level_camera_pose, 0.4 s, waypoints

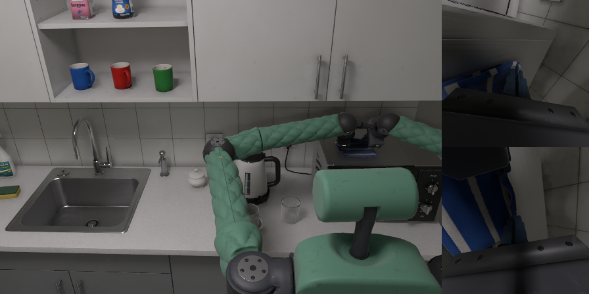R 593 823 1502, -12 71 69, 4 -69 72, 4. L 494 822 1508, 19 71 68, 4 -70 72, 3. Camera 2027, -1 49 87, 100 3 0
R648706626488571569504431572004 L624706627519571568504430572003

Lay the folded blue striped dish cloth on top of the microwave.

R649705626488571569504431572015 L624704628520571568504430572014
